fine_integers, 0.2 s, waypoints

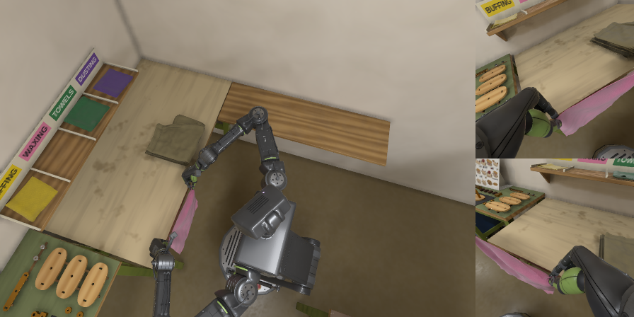R 421 -131 153, -18 48 -86, 98 12 -14, 0, tips 13 43 124, 17 52 126, 6 45 63, -10 43 56, -22 42 51. L 417 150 153, -16 -29 -95, -99 9 14, 0, tips 14 -40 125, 17 -50 125, 6 -45 62, -10 -43 56, -22 -42 51. Base. Camera 66 194 1429, 13 -39 -91, -95 -32 0
42098,-13142,15284,-17832,-19474,-3280,0,1297,4316,12418,1658,5156,12554,638,4477,6295,-1006,4256,5574,-2160,4174,5068,41739,15033,15263,19285,-20610,1472,0,1420,-4004,12467,1688,-4992,12519,633,-4501,6237,-974,-4321,5575,-2186,-4188,5085,0,0,0

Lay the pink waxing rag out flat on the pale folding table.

42420,-13131,14244,-17832,-19448,-3226,0,1602,5352,12058,1832,4133,12175,638,4477,6295,-1006,4256,5574,-2160,4174,5068,42098,15070,14374,19285,-20565,1296,44,1596,-5169,12112,1867,-3774,12021,633,-4501,6276,-986,-4281,5583,-2150,-4178,5108,3,8,1
